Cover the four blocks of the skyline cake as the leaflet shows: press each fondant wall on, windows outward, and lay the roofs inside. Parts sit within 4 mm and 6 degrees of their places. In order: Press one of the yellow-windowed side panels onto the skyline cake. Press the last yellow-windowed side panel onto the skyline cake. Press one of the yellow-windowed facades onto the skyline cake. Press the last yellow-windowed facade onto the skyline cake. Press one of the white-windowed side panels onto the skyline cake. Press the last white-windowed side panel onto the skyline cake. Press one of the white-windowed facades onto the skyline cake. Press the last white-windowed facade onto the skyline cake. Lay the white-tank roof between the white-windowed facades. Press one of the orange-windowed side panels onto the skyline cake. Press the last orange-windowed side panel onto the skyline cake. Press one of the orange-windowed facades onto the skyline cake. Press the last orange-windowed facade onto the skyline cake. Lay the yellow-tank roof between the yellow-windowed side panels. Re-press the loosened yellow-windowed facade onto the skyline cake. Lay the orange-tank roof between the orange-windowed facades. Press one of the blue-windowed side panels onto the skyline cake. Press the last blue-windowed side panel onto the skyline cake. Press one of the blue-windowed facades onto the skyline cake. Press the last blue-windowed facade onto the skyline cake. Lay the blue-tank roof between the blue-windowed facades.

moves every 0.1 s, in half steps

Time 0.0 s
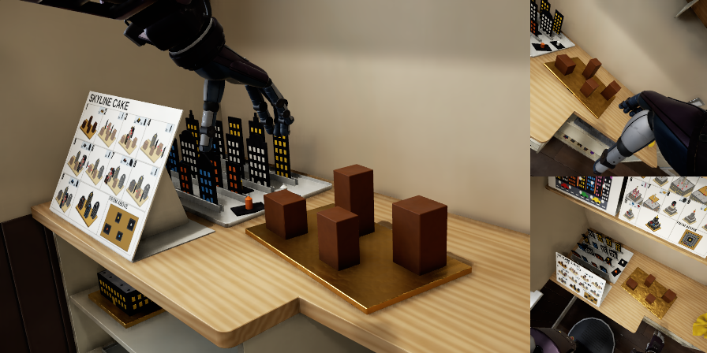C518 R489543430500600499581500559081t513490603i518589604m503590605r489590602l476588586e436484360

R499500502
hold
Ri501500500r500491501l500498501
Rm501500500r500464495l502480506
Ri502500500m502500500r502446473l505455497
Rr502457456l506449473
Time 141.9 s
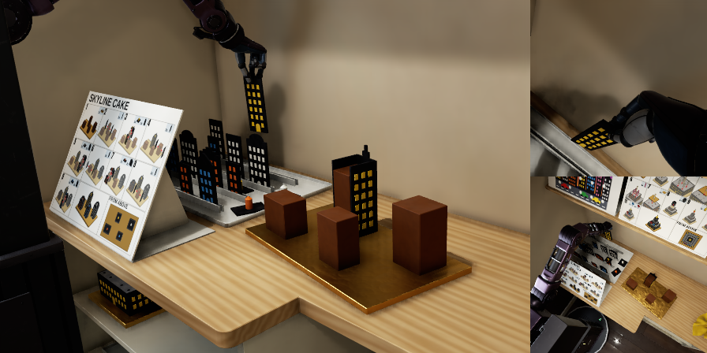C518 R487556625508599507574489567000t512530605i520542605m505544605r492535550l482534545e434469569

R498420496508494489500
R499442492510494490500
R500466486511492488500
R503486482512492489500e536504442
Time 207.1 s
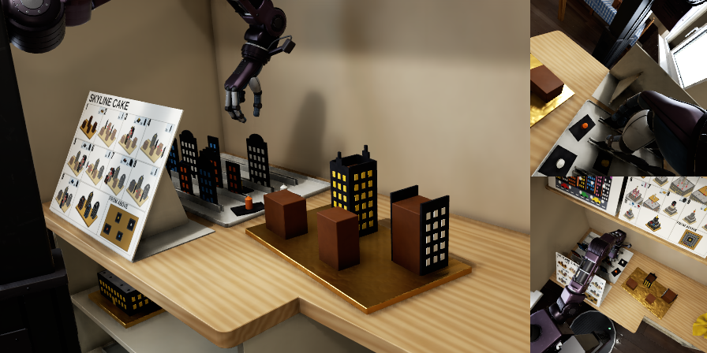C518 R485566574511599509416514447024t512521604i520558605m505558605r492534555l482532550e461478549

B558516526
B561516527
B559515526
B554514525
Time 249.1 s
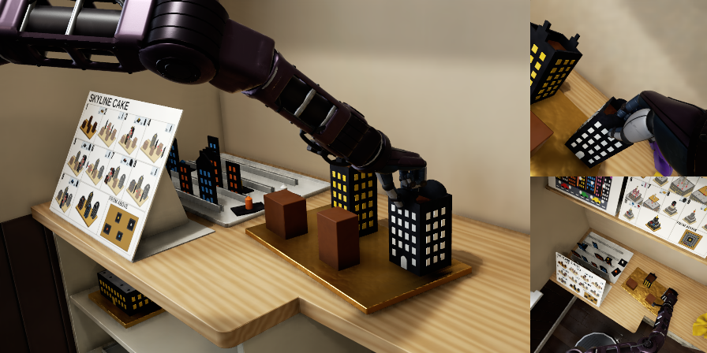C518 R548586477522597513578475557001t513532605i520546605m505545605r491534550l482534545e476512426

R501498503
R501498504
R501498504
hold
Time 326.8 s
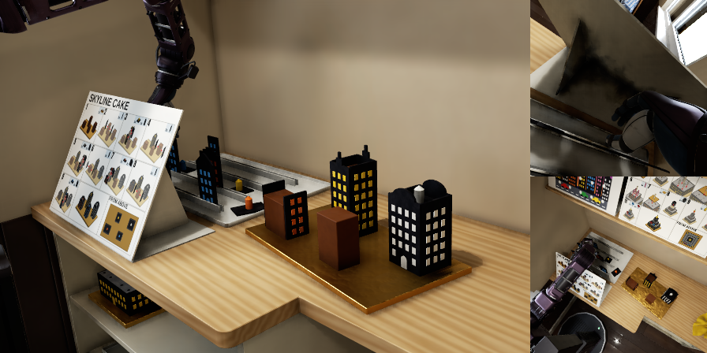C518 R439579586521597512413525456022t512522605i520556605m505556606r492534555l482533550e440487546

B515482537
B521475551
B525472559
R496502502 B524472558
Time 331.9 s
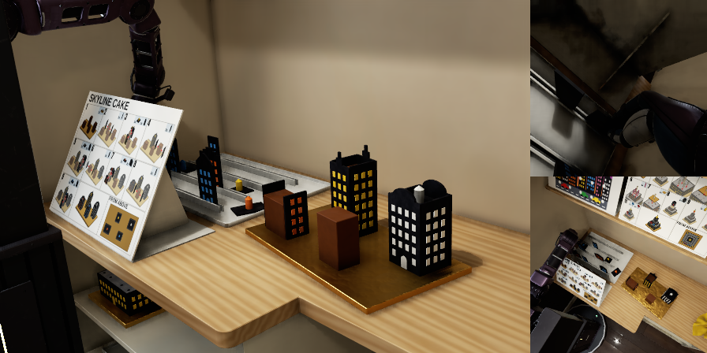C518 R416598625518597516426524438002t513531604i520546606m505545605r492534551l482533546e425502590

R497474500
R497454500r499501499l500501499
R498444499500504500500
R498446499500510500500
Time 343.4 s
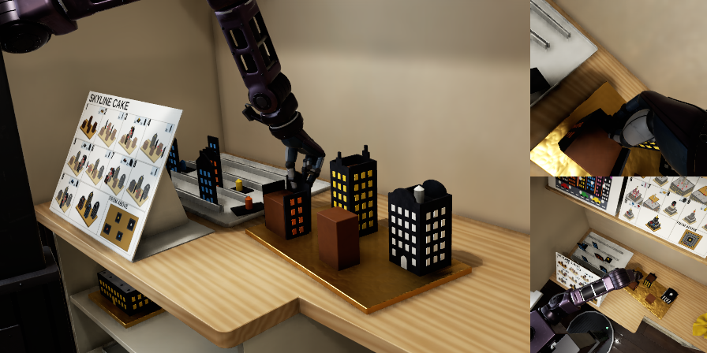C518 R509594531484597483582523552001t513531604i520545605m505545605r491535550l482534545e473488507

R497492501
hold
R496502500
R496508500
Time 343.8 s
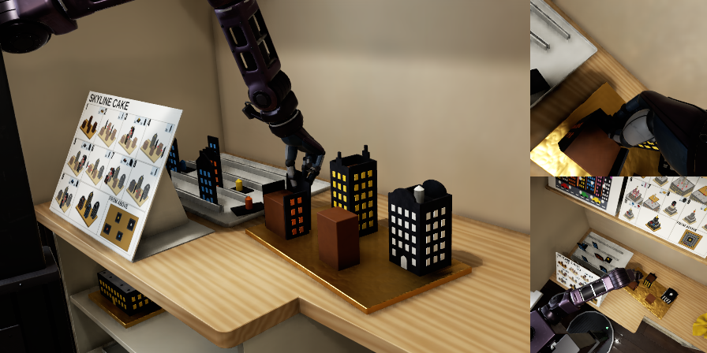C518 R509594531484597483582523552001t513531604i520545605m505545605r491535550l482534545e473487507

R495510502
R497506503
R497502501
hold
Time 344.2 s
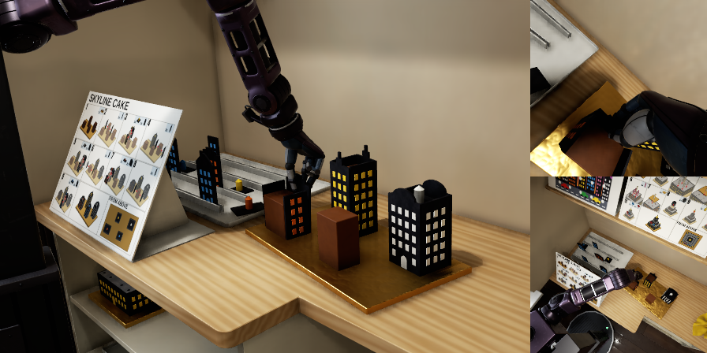C518 R508595531484597483582523552001t513531604i520545605m505545605r491535550l482534545e473488507

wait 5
R496498498
R493498497
R493498497498500499500
R492496499
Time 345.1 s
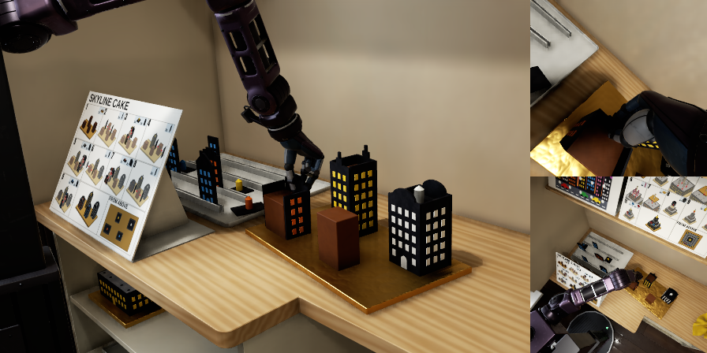C518 R508595530484597483582523552001t513531604i520545605m505545605r491535550l482534545e473488506

R492498499
R492498499
R492500499
R492500499
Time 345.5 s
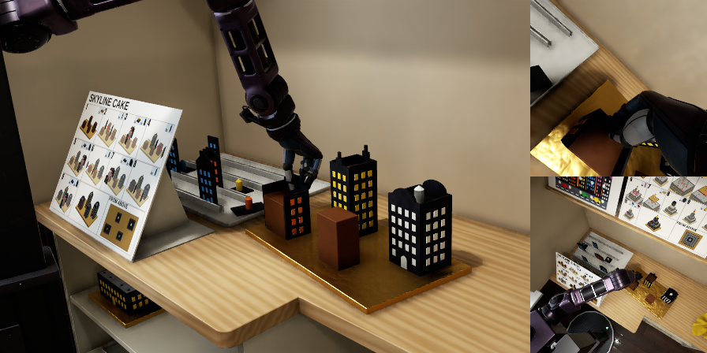C518 R507595530484597482583523552001t513531604i520546606m505545606r491535550l482534545e473488505

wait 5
Rt500502499i500498499m500498499
Rt500499500i500499500m500499500
Rt500498500i500502500m500502500
R494500499t500498500
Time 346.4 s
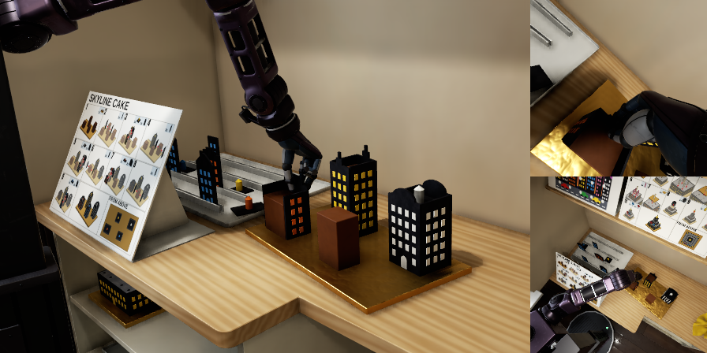C518 R507595530484597482583523552004t513531604i520548606m506547606r491535550l482534545e473488505

Rt500498500i500502500m500502500
Rt500497500i500503500m500503500
Rt500499500
Ri499502499
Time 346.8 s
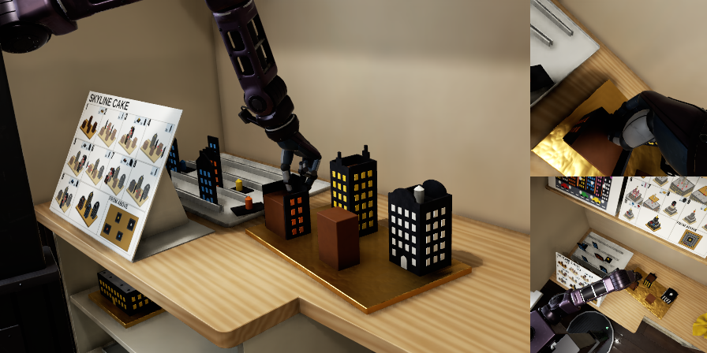C518 R507595530484597482582523552009t513528604i520551606m506550606r491535550l482534545e473488505

Rm500502500r500500501l500500501
Ri500501500r500499502
Rt500496500i500503500m500504499r500499504l500500502
Rr500500504
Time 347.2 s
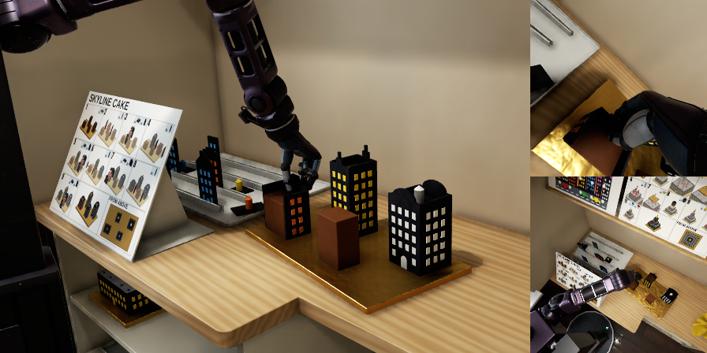C518 R507595530484597482582523552013t513527604i520553605m506553605r491533553l481534547e473488505

Ri500502500m500502500
Rr500500502l500500501
Rt500496500i500504500m500503500l500500501
hold
Rl501499502
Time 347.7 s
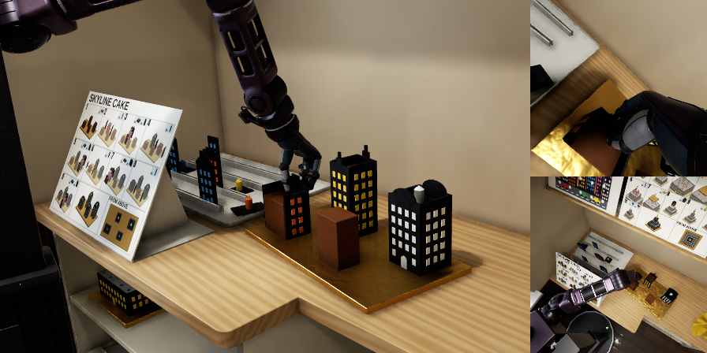C518 R507595530484597482582523552022t512522604i520557605m506556605r491534555l481534548e473488505

hold
hold
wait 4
R496476500
R496452500
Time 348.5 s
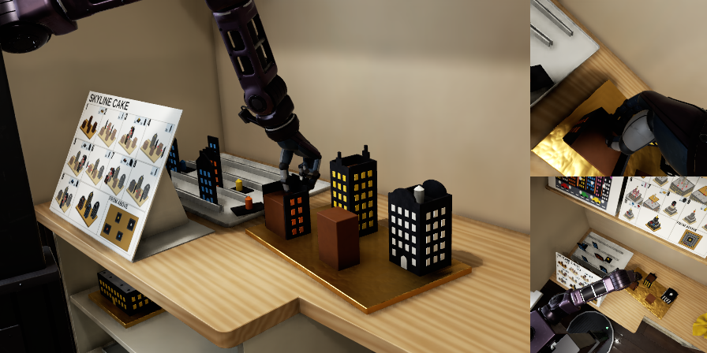C518 R507594530484597482582523552024t512521604i519558605m506557605r491534555l482533550e473487505

R496430498501500498500t501505499i500498499m500498499r500500499l500500499
R496422498503500499500t500499500i501500500m499500500r500501500l500500501
R496418498508498497500t500503500i500498500m500498500r500500499l500500499
R496420500513494495500t500503500m500498500r500500498l500500498
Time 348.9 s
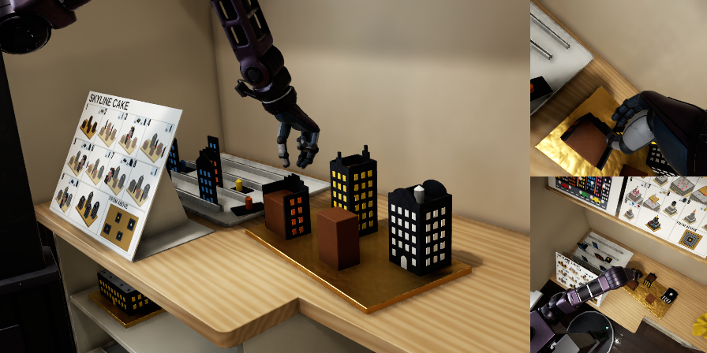C518 R507582529485597483583522552021t513523604i520557605m505557605r491534555l482533550e468474504

R493430506513492495500
R487440514513494495500t500498500i500501500m500501500r500500501l500500501
R479456528511496496500t500497501
R470472541508496497500
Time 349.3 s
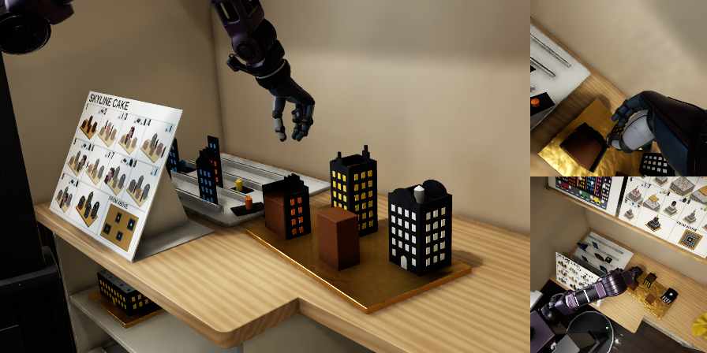C518 R505568532489599492581513557020t513524604i520557605m505556605r492534555l482533549e464467497

R463486553505496498500
R456496563505498498500t500499500e500498524
R446498575505498498500e503500532
R439498586505498498500
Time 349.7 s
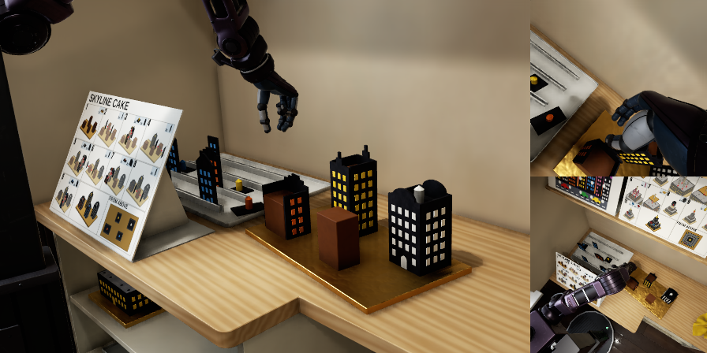C518 R497567543491599495580510559022t513522605i520557605m505556605r492534555l482533550e464465500

R433496595505498498500
R431498598505498498500
R429498598505496498500
R429500598505496498500
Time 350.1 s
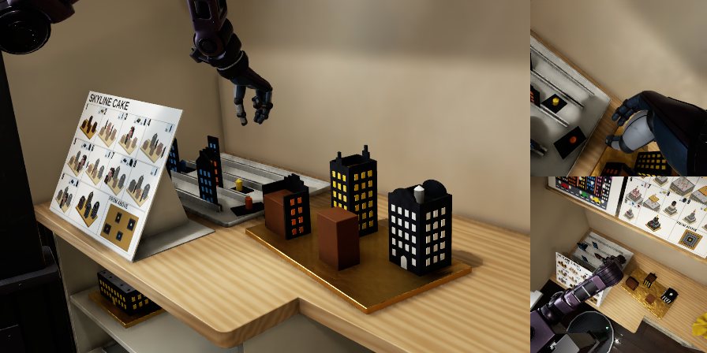C518 R485566562492600498579507561022t512522604i520557605m505556605r492534555l482533550e464466509

R428500597507498499500
R429500599507498499500
R428498601507498499500
R430498600505496498500
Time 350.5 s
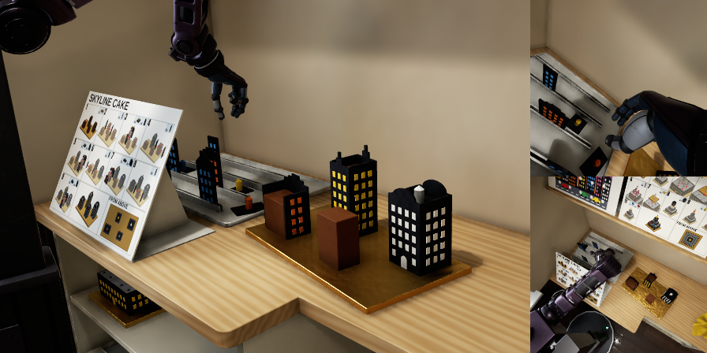C518 R472566581493600502578504562022t512522604i520557605m505556605r492534555l482533550e465472520

R437500590505498498500
R446500581505498498500
R452500568505498498500
R457500557505498498500
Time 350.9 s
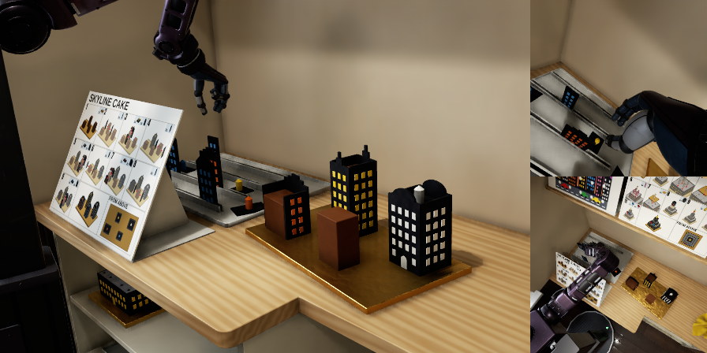C518 R461566597495600505577501563022t512522604i520557605m505556605r492534555l482533550e466481530

R471500535
hold
R497498501
hold
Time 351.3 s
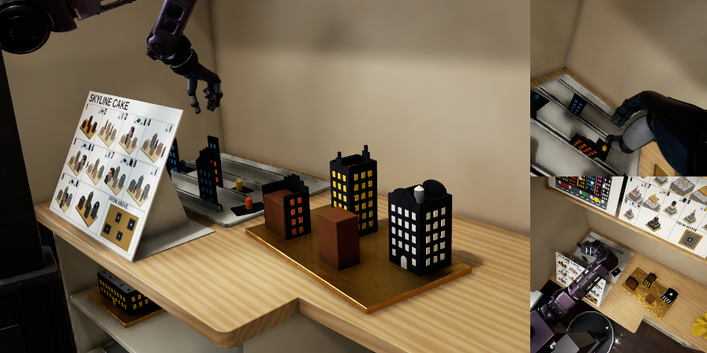C518 R458567602495600506577500564022t512522604i520557605m505556605r492534555l482533550e466485533

R498498499
hold
hold
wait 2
R498522499
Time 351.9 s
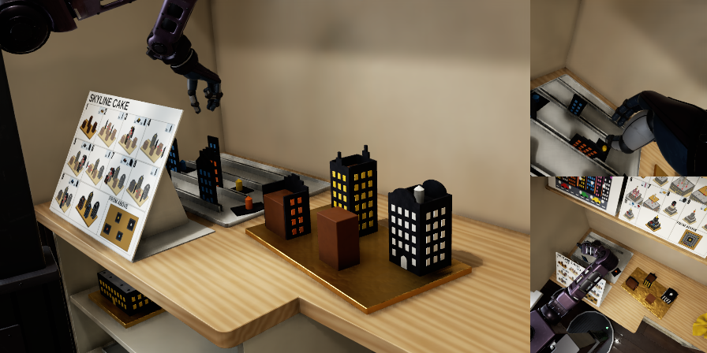C518 R458567602495600506577500564022t512522604i520557605m505556605r492534555l482533550e466484533

R497546501500498500500
R498574499
R500586500
R499590497
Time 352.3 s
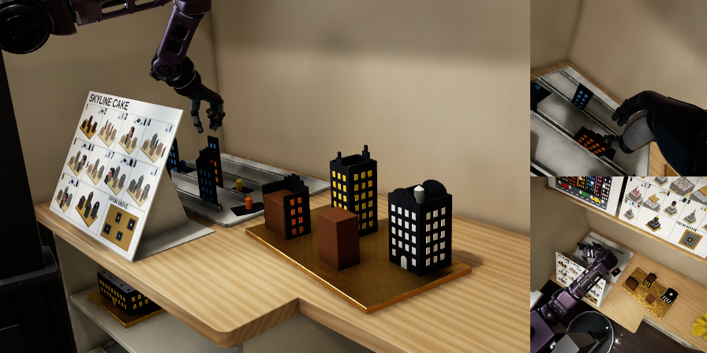C518 R458581602495600506576500564022t512522604i520557605m505556605r492534555l482533550e466492537

R498584499500500500500
R498570499
R498558499
R498544499
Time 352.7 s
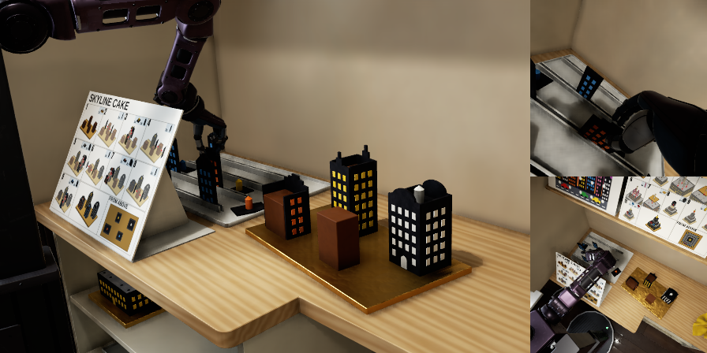C518 R458594602494600506576500564022t512522604i520557605m505556605r492534555l482533550e465502541

R497532501
R497516501
hold
hold
hold
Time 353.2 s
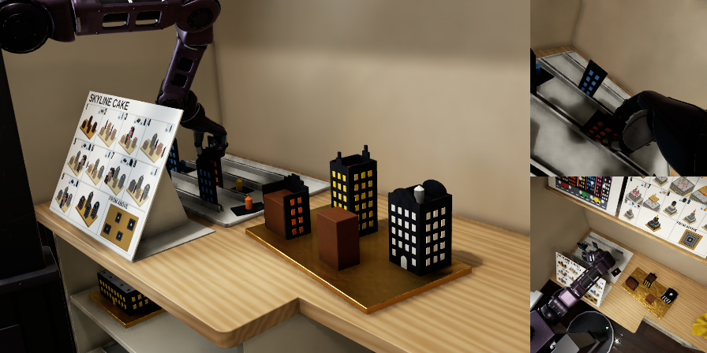C518 R458597602495600506576500564022t512522604i520557605m505556605r492534555l482533550e465505542

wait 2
Rt500505500i500496500m500496500
hold
Rt500505500i500496500m500496500
R498500499t500505500i500496500m500496500
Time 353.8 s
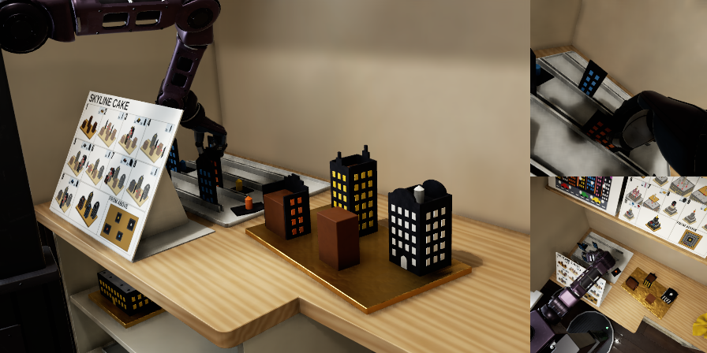C518 R458597602495600506576500564014t513526605i520553605m505553605r492534555l482533550e465505542

Rt500504500i500496500m500496500
Rt500504500i500496500m500496500
Rt500505500i500495500m500495500
Rt500505500i500495500m500495500
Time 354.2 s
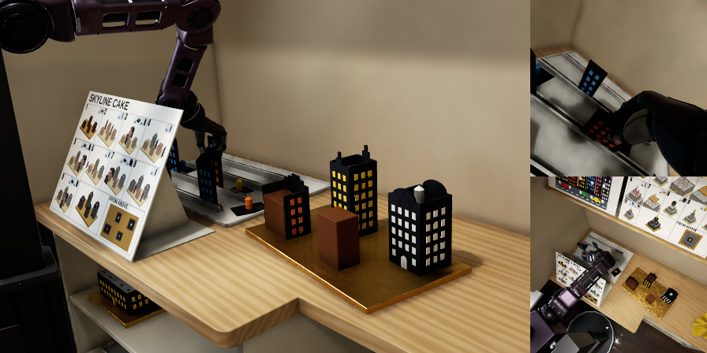C518 R458598602495600506576500564003t513532605i520548605m505547605r492534555l482533550e465505542

Rt500505500i500495500m500495500
Rt500500499i500495500m500501500
Rt500506498i499498499m500498499
Rt501509497m500497498r500500498l501500498
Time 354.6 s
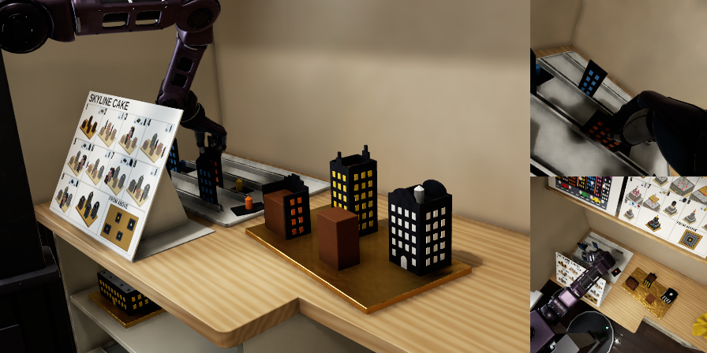C518 R458597602495600506577500564001t513532605i520545606m506546605r492534555l482533550e465505542

Rt501510497i499498498
Rt501508498r500500497
Rl500500498
R498494499m499496498r500500498
R498476499
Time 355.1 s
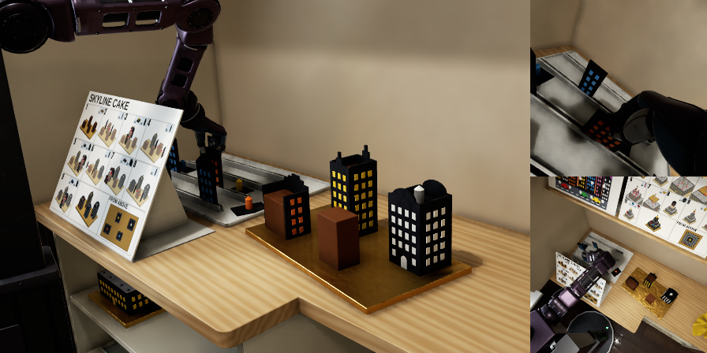C518 R458598602495600506576500564000t513533605i520546605m506546605r492534552l482533547e465505542

R497452501r500501498l500501498
R496426500
R496408498501500498500
R499398497502500496500
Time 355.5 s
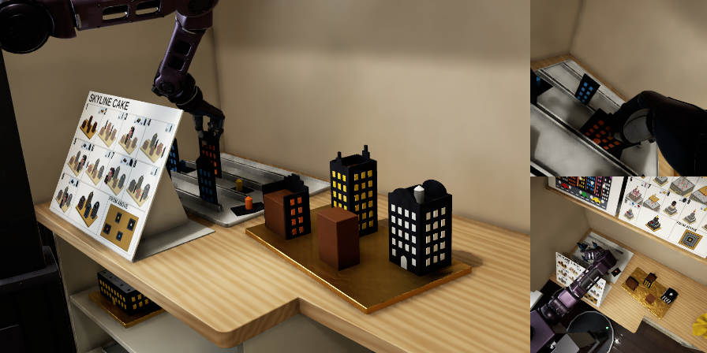C518 R458585602495600506577500564000t513533605i520546605m505546605r492534550l482534545e466497539

R501400498502500496500
R498412499502500496500
R497428497503502497500
R498446495505502494500
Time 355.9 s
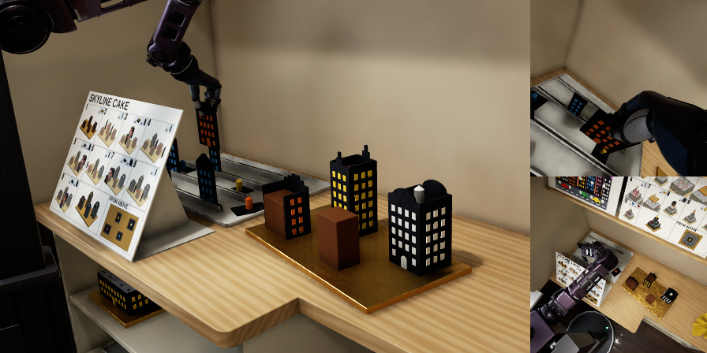C518 R458570602497600508577497564000t513533605i520546605m505546605r492534550l482534545e466486533

R497460492509502489500
R497478488511502485500
R498490486515504482500
R499498487515504481500
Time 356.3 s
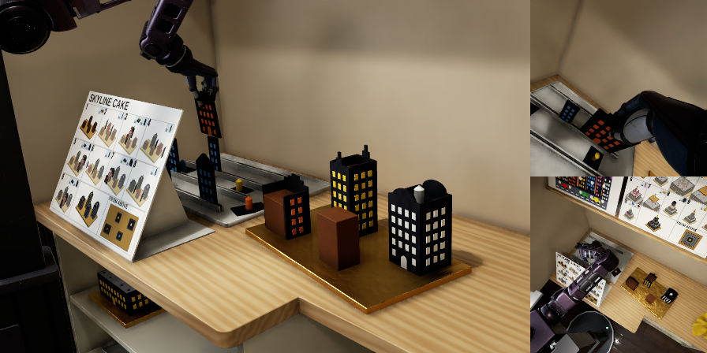C518 R458563600506599515577485562000t513533605i520546605m505546605r492534550l482534545e466483531

R499498487515502481500
hold
hold
R498500499501502498500
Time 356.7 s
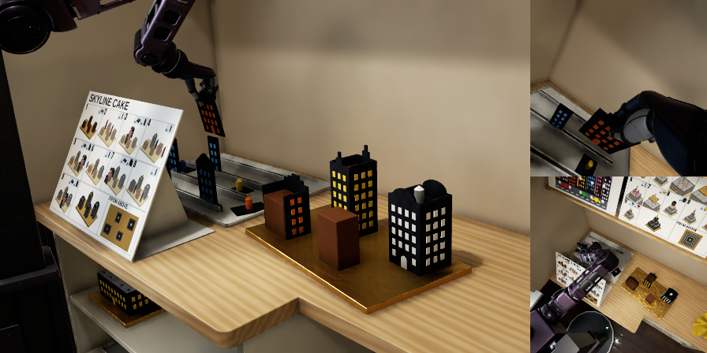C518 R459563599515596522576475560000t513533605i520546605m505546605r492534550l482534545e467484532

hold
hold
hold
B497501499
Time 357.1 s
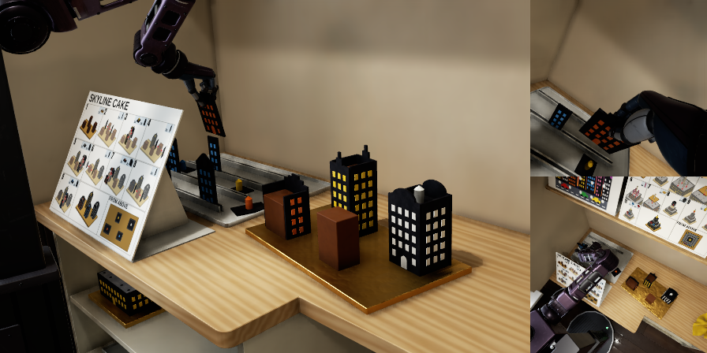C518 R459563599516596522576474559000t513533605i520546605m505546605r492534550l482534545e467485532

B489502497
B478504493
B466507489
B456509486
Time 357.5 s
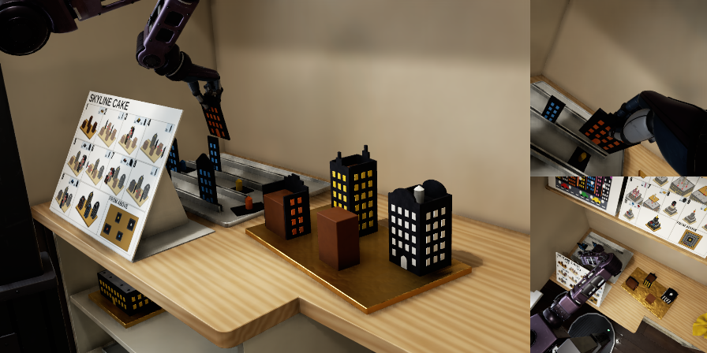C518 R463563590516596521577474558000t513533605i520546605m505546605r492534550l482534545e470484522

B447511484
B441513482
B438514480
B439513480
